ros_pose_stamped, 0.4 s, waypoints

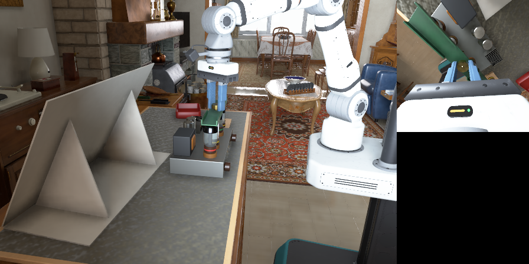R 436 411 1091, 0 -1 -100, 89 -47 1, 27. Camera 201 1258 1333, 30 -89 -34, -95 -32 0
pose: {position: {x: 0.4358, y: 0.4112, z: 1.0911}, orientation: {x: 0.856, y: 0.517, z: 0.000, w: 0.003}}
gripper: {position: 0.0265}

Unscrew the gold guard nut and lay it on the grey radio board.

pose: {position: {x: 0.4359, y: 0.4113, z: 1.0909}, orientation: {x: 0.685, y: 0.729, z: 0.001, w: 0.003}}
gripper: {position: 0.0171}
